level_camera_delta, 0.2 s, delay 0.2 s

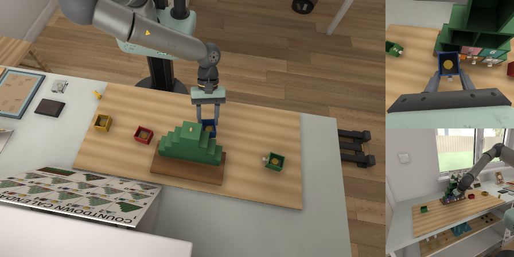R 65 722 396, 4 80 -60, -100 0 -6, 47. Base. Camera 819, 2 89 46, 100 -2 0

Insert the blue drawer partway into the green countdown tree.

R499501495501500500497 B500500500
